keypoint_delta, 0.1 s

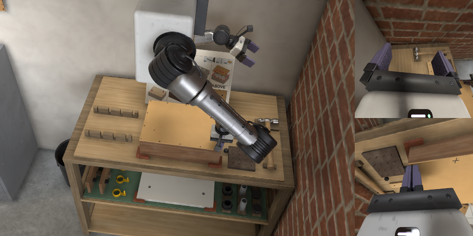R 253 1279 1057, 0 100 0, -99 0 11, 2. L 399 1043 1390, 86 44 -24, -30 6 -95, 94. Base. Camera 1416, 4 73 69, 100 -5 0

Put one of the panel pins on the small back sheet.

R500501500512500499488500501 L500500500
